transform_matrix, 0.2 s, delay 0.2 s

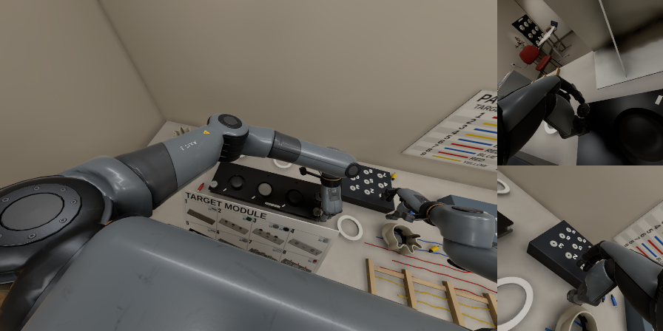R 451 -399 107, 0 1 -100, 100 2 0, 52, tips 17 12 124, 27 81 124, 6 81 125, -13 40 67. L 383 -176 60, 0 0 -100, 89 45 1, 22, tips 16 -20 124, 26 -73 125, 6 -44 75, -13 -40 66. Base. Head 17 57. Camera 117 21 687, 52 16 -84, 29 -96 0
right matrix: -0.024 1.000 0.000 0.451 1.000 0.024 0.007 -0.399 0.007 0.000 -1.000 0.107; gripper: 0.052; thumb: 0.017 0.012 0.124; index: 0.027 0.081 0.124; middle: 0.006 0.081 0.125; ring: -0.013 0.040 0.067
left matrix: -0.449 0.893 0.004 0.383 0.893 0.449 0.004 -0.176 0.002 0.005 -1.000 0.060; gripper: 0.022; thumb: 0.016 -0.020 0.124; index: 0.026 -0.073 0.125; middle: 0.006 -0.044 0.075; ring: -0.013 -0.040 0.066
base: 0.000 0.000 0.000
head: 0.299 1.000

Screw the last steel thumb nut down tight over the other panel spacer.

right matrix: -0.024 1.000 0.000 0.451 1.000 0.024 0.006 -0.399 0.006 0.000 -1.000 0.106; thumb: 0.017 0.013 0.124; ring: -0.013 0.040 0.068
left matrix: -0.819 0.574 0.004 0.385 0.574 0.819 0.003 -0.176 -0.002 0.005 -1.000 0.059; gripper: 0.023; thumb: 0.016 -0.019 0.124; index: 0.026 -0.074 0.125; middle: 0.006 -0.044 0.074
